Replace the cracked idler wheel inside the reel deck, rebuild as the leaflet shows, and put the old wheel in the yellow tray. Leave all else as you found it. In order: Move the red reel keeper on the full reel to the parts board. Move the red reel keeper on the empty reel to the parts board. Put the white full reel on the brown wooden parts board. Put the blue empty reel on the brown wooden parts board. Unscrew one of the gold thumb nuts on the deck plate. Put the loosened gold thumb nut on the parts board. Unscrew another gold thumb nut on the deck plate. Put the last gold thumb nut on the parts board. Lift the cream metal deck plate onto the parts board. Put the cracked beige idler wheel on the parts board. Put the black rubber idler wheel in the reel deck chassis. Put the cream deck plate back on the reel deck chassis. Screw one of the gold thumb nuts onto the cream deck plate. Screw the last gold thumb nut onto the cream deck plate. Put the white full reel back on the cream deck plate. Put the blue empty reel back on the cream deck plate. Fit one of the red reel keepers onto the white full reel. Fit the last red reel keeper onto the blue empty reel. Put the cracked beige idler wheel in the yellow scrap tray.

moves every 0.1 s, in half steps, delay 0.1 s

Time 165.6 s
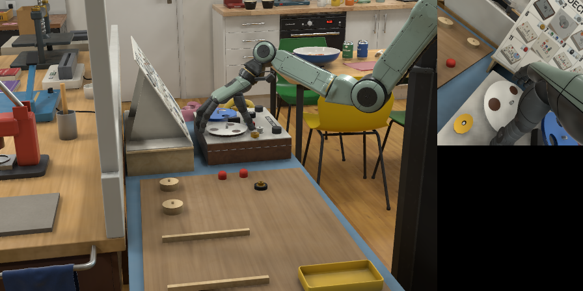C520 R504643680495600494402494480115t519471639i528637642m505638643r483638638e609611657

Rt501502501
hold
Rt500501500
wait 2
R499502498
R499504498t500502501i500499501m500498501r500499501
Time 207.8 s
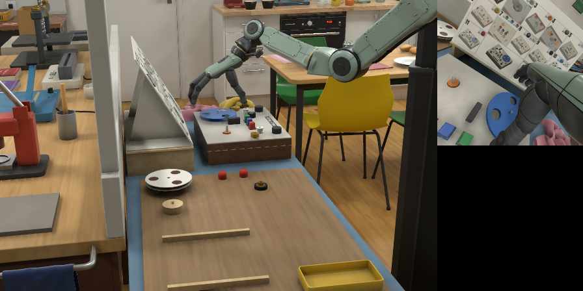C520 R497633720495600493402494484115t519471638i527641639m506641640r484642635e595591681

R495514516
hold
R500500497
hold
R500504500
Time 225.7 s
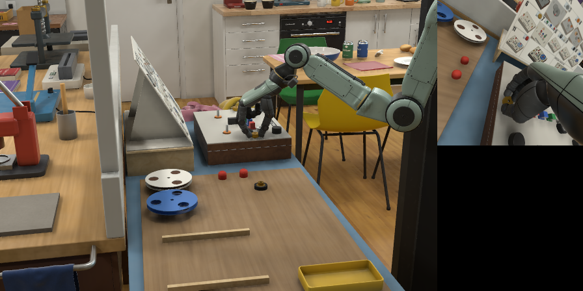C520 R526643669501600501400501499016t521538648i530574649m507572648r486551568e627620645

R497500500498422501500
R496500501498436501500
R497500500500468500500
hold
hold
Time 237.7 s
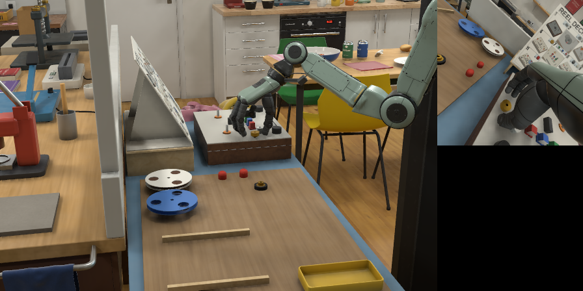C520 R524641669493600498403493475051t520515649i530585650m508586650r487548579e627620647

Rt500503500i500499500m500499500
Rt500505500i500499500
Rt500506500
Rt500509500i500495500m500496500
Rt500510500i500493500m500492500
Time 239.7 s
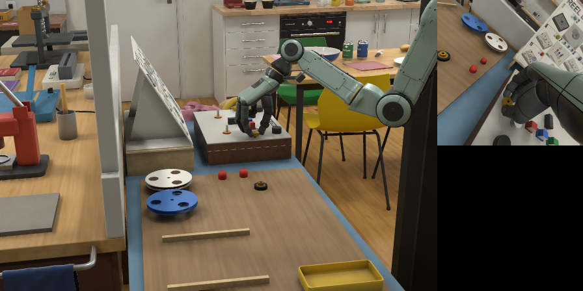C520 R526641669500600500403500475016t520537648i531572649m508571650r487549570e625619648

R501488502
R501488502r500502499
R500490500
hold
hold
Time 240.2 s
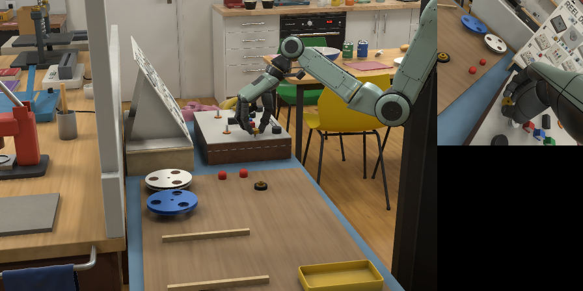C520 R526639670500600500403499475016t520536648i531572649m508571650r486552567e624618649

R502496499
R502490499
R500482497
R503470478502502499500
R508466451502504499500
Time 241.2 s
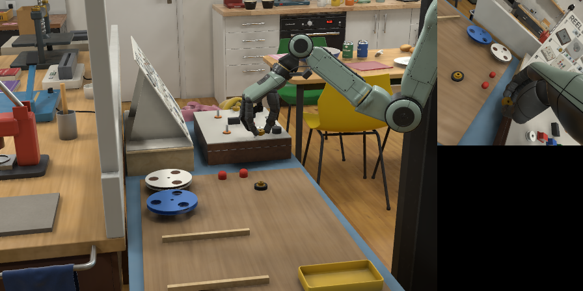C520 R529637647501600500401501483016t520536648i531572649m508571650r486552567e632622639

R512568436498508501500
R509568456
R505564476
R501550492
R500534500t502513497i498492498m500493497
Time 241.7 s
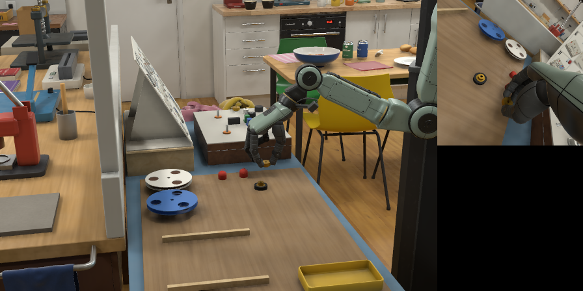C520 R532655634501600500401501487016t520537648i531572649m508571650r486552567e642624635

R498518501t501505499i499497499m500498499
Rt500500499i500501500m500501500
Rt500500499
Ri500501500m500501500
Rt500499500i500501500m500501500
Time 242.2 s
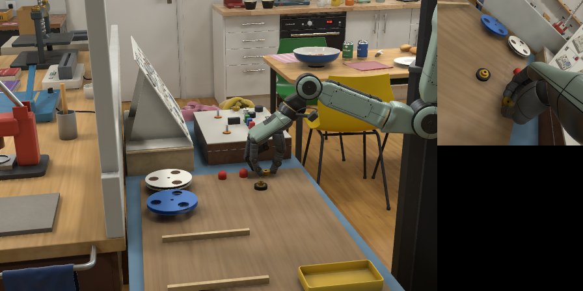C520 R531659634500600500401500487020t520534648i531573650m508572650r486552567e643624635

Rt500498501i500503500m500503500
Rt500493501i500509500m500509500r500498503
Rm500510500r500497507
Rt500497500i500505500m500506500r500497508
Rt500501500r500499507
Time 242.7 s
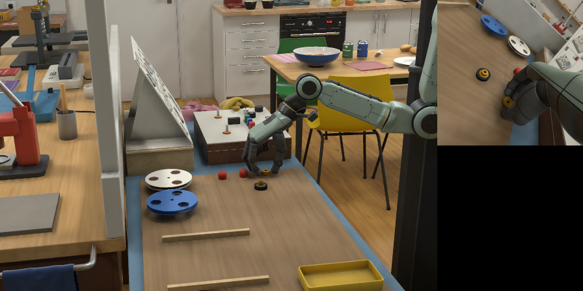C520 R531659634500600500401500487035t520528649i531582650m508582650r487549573e643624635

Ri499500500r500500505
hold
Rr500500502
hold
R500496500
R500480500
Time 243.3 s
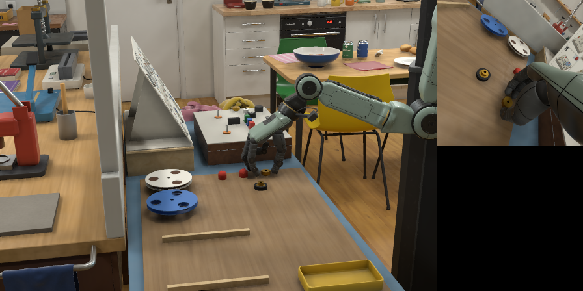C520 R531659635500600500401500487034t520530649i530582650m508583650r487549579e643624635

R500462503500502500500
R500446513500506500500
R496436528500512500500
R492428549500522500500
R488428570500530500500
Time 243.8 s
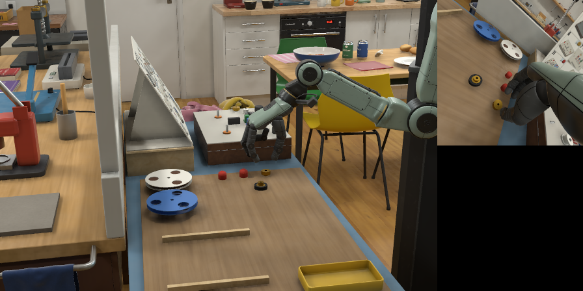C520 R531645639500600500400500494034t520530649i530582650m508583650r487549580e638623636

R486440584500532497500
R485452587500532497500
R489470574500532500500
R490486560502534499500
R490496560502536499500
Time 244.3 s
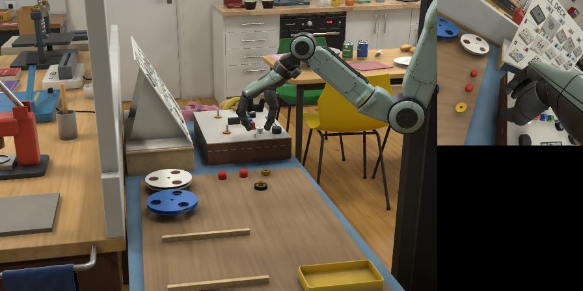C520 R527632660500600499403500525034t520530649i530582650m508583650r487549580e628620640

R488496567503538500500
R487500575503538500500
R487500578501536502500
R488500580500536500500
R487500578502536499500
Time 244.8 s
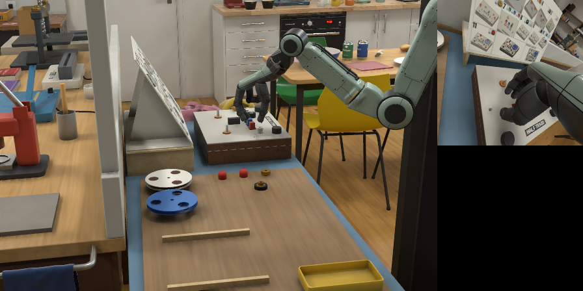C520 R524632680500600499418500558034t520530649i530582650m508583650r487549580e620618645

R487500578503536500500
R487500578503536500500
R487500578503536500500
R487500578503536500500
R489500578500536500500
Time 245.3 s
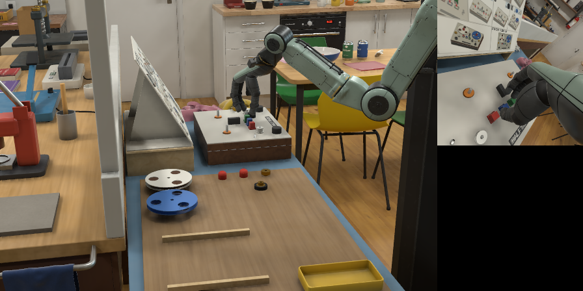C520 R520632702500600500443500582034t520530649i530582650m508583650r487549580e611613652

R489500578500538500500
R487500578503538500500
R487500578503536500500
R487500578503536500500
R488498577502536499500
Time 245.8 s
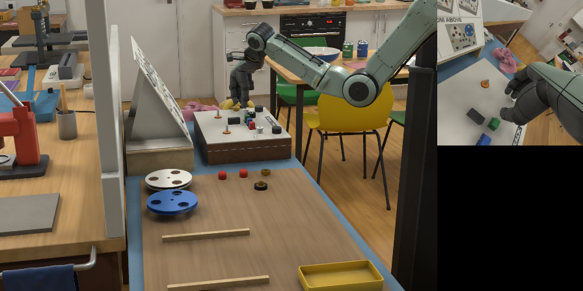C520 R516632724500600499476501597034t520530649i530582650m508583650r487549580e599603662

R489498574500536500500
R488502570501534502500
R492512549503522500500
R495520526503510500500
R497516510
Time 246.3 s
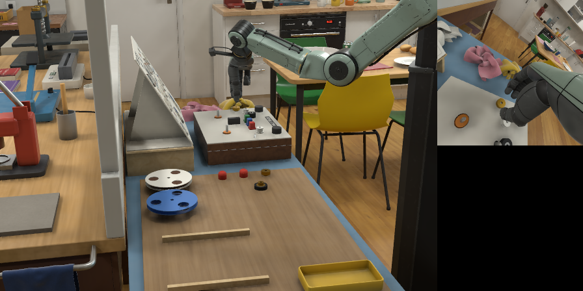C520 R513634742500600499503501600034t520530649i530582650m508583650r487549580e590593670

hold
R502500499500500500500
hold
R500502500
R499514498
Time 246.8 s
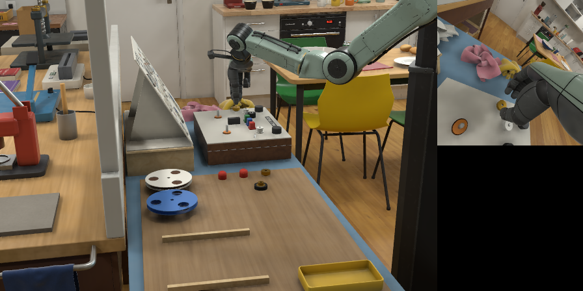C520 R513635742500600500504500600034t520530649i530582650m508583650r487549580e590593670

R499528498t500501500i500499500m500498500
R500532500t500505500i500495500m500495500
R500528500t500508500i500492500m500492500
R500518500t499510500i500490500m500495500
R500506500t499504500i500495500m500495500
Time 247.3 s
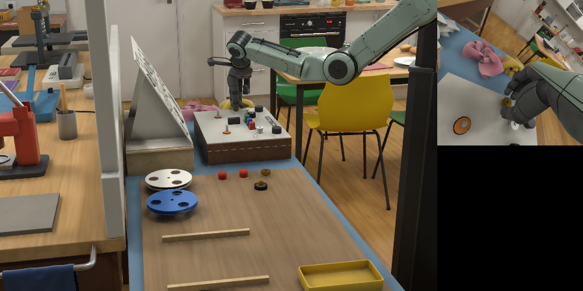C520 R513642742500600500504500600025t520534649i530578650m508578650r487549580e590593670

Rt500500499i501500500m500499500
R501502502t501511496i499496498m500494497r500500499
Rt502523492i498490496m499489495r500500496
Rt503530489i498487495m499486494
R503498500500498500500r500500496
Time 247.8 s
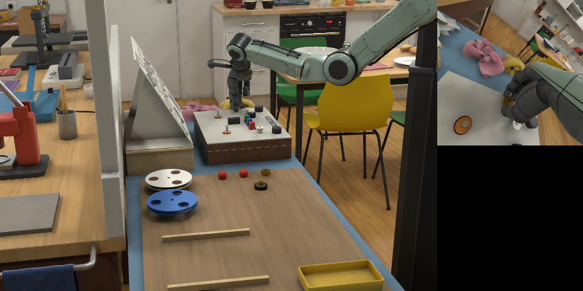C520 R513643742500600500504500600017t520537648i530572649m508574649r487549577e591593670

R501498502500478500500r500500497
R501498502500458500500t502528490r500500497
R501498502501450502500r500501497
R501500502501448502500
R501500502500442500500r500501497
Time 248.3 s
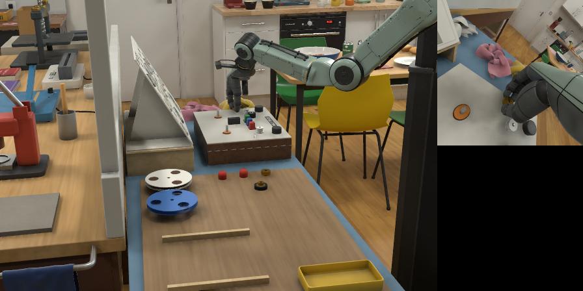C520 R513643742500600500474500596016t520538648i531572649m508574649r487549572e598600669

R501500502500436500500
R501500502498434501500r500501497
R501500502498434501500
R500500503500436503500
R500500503500436503500
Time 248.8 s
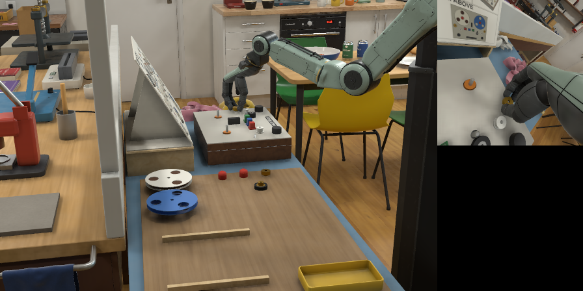C520 R513643742501600500423501564016t520538648i531572649m508574649r487551568e605602674

R500500503500434500500
R500500503500434500500
R500500503498434501500
R500500503498434501500
R500500503498444501500
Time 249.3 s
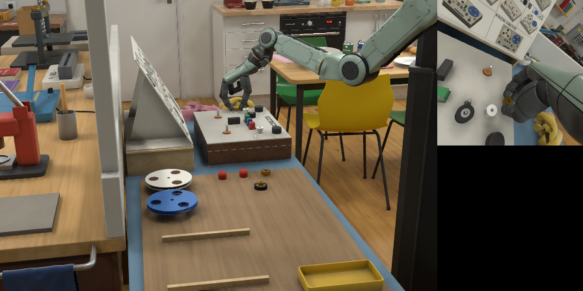C520 R513642742501600500400500507016t521538648i531572649m508573649r487551568e603594686

R498500501498470501500
hold
hold
R494498502500510507500t500524492i498490497m500489495r500501499
R492494503498518514500t500510497i499496499m500495498r500501500
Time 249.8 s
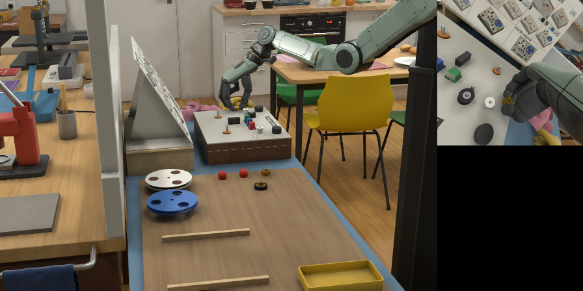C520 R513642742499600500401499488016t521538648i531572649m508573649r487551568e603592688

R488492504501522517500t500501500i500501500m500501500r500499500
R484490505502524519500t501500500r500499501
R482490503502522519500i500502500m500504501
R482492503501520517500t500506498i500502500
R478494514500514510500t500508498i500503500m500503500
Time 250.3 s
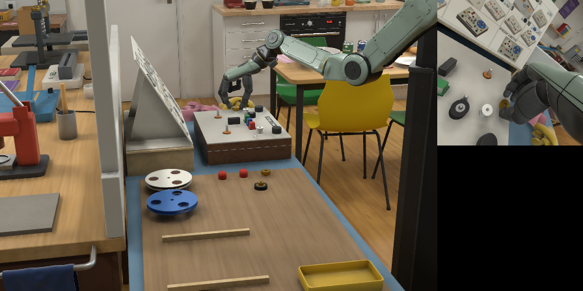C520 R511641743484599502402484509029t521525650i531573649m508574649r487551568e609600682

R469496526t499508497i500507500m500506500r500499502
R461498525t499508498i500510501m500510501r500499506
R460500513t501507498i500512501m500512501r500499506
R465502497501500502500t503499499i500513501m500512500r500499507
R472500483t502490500i500512500m500511500r500499505
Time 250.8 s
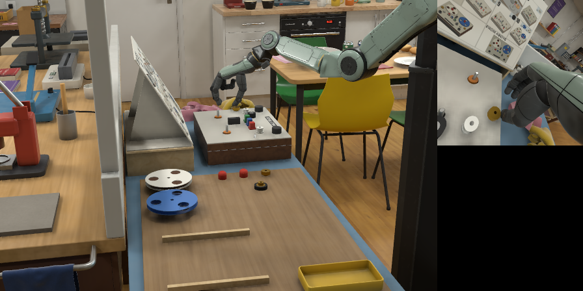C520 R503641748482598502403482513040t519528648i531586650m508587650r487549574e603593686

R485498474t501490501r500499504
R495498471t501491501
R507502470t501491501
R521504474t502491501r500500501
R533504485t502489501
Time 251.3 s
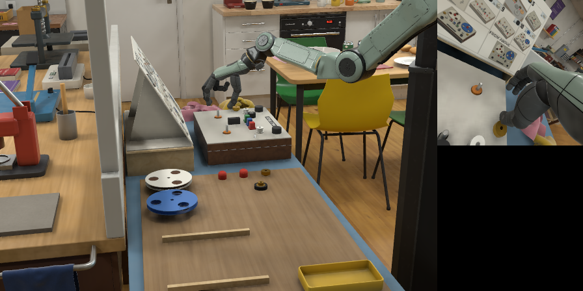C520 R500640742481598503403481513052t518524648i531596650m508596650r487548579e604597681

R539502498t502484501
R538504514t499480501
R526506528t494482501
R508502534t492489500
R494500532t496500500
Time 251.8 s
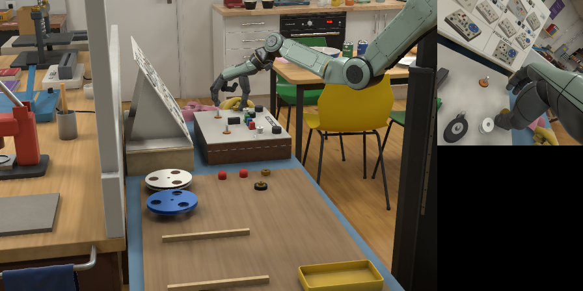C520 R507640744481598503403481514069t521508649i531596650m508596650r487548580e607599682

R481500522t499508500
R476500511t500510500
R472500499t501510500
R470500487t503508500
R478500474t504508500
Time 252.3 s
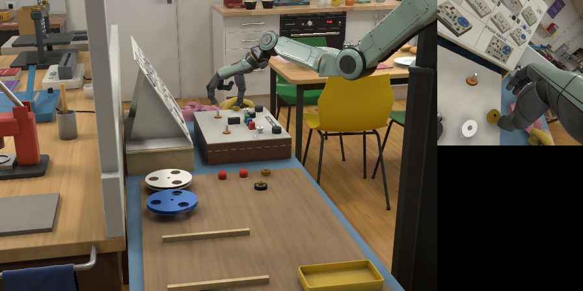C520 R502640748482598502403481513063t515513649i531596650m508596650r487548580e602593686

R491500464t506506500
R509502463t507502500
R523502470t507497500
R531502484t505493500
R534504499t502490501
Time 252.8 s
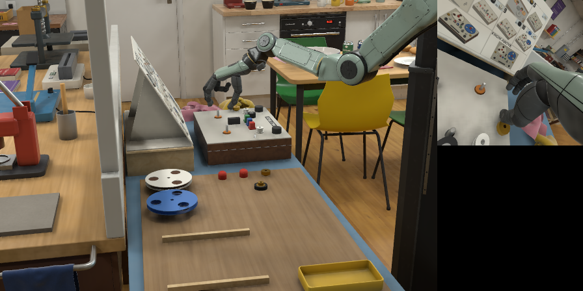C520 R502640740481598503403481513050t522527648i531596650m508596650r487548580e605599680

R531502514t499488501
R525502526t495488501
R511502534t492489500
R496500538t489494500
R482500529t489501500
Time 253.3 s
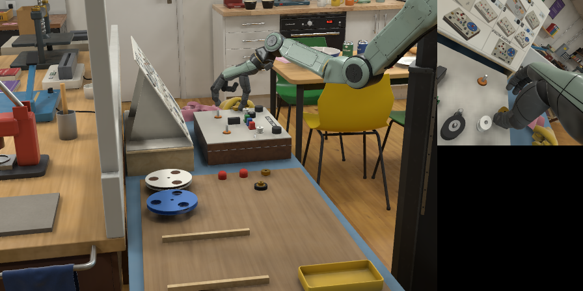C520 R507640745481598502403481514068t525509649i531596650m508596650r487548580e607597684

R471500515t492505500
R470502497t496506500
R473500485t500506500
R483500475t502505500
R493500468t506505500
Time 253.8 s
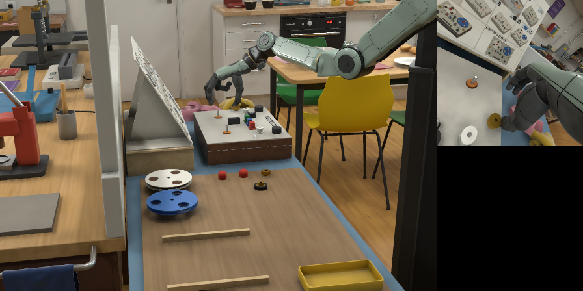C520 R500640746482598503403481513063t511514648i531596650m508596650r487548580e602593685

R506500465t509503501
R521502469t511499501
R534504482t511493501
R538506497t508489501
R534504515t503485501
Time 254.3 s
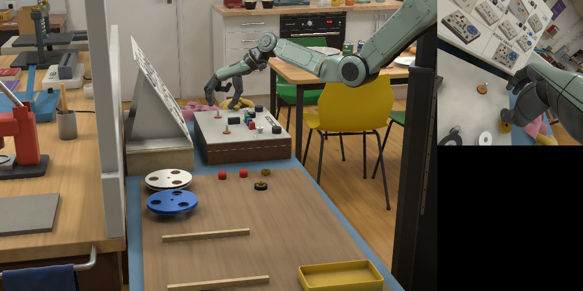C520 R503640740481598503403481513050t524527648i531596650m508596650r487548580e607600680

R526502528t498485501
R511502534t494488501
R497500535t491494500
R482500526t490501500
R474500515t492506500
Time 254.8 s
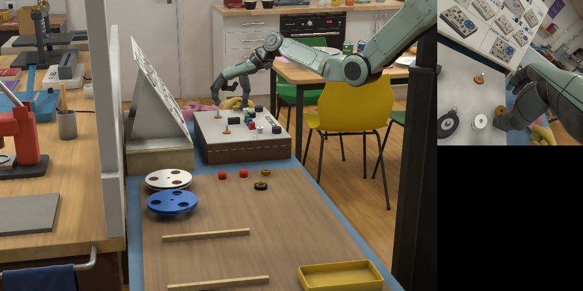C520 R506640747482598502403481514071t523506649i531596650m508596650r487548580e606596685

R470500500t496508500
R470500487t499509500
R481500475t502508500
R493500468t505507500
R508502464t508504501
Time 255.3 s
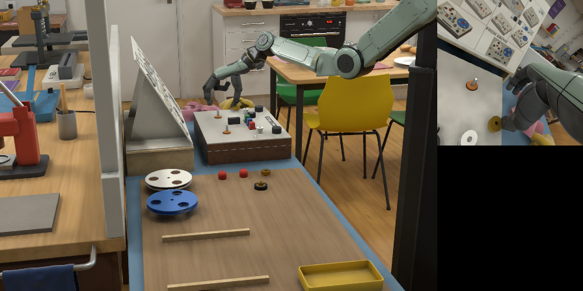C520 R500640745481598503403481513059t511518648i531596650m508596650r487548580e602594684

R521502469t510499501
R532504483t510493501
R539506498t507489501
R534504515t502486501
R527504525t496486501
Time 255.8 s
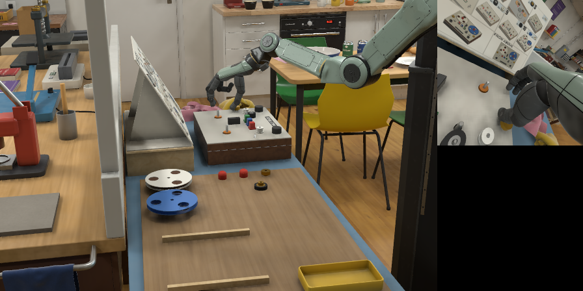C520 R505640740481598503403481513053t527524648i531596650m508596650r487548580e607600680

R516502521t493489501
Rt490494500
Rt491500500
Rt494503500
Rt496504500
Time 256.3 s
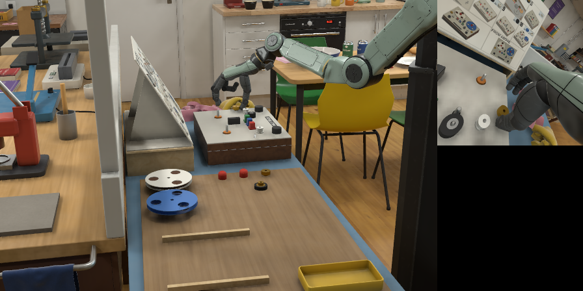C520 R507640744481598502403481513067t519510649i531596650m508596650r487548580e608599682

Rt498505500
R497500510t500505499
R493500523t501506499
R483500523t501507499
R472500516t501508500
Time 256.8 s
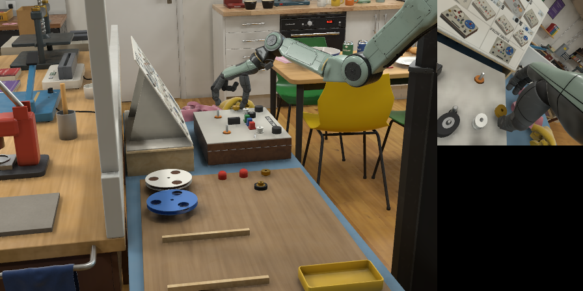C520 R507640747481598502403481513064t517512648i531596650m508596650r487548580e606596685

R468500501t502506500
R469500489t503506500
R481502475t504503500
R492500466t505501501
R506502465t506498501
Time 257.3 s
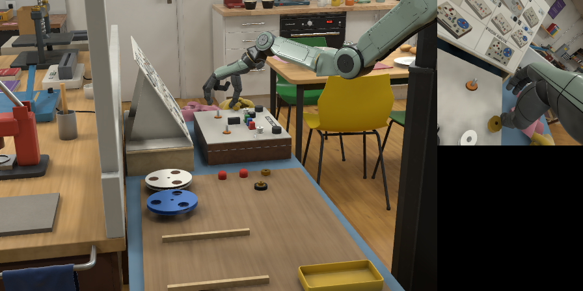C520 R500640745481598503403481513054t516523648i531596650m508596650r487548580e602594684

R520504470t506495501
R529504483t505492501
R535504496t503489501
R534504512t499487501
R528504524t495495501i500499501m500499500
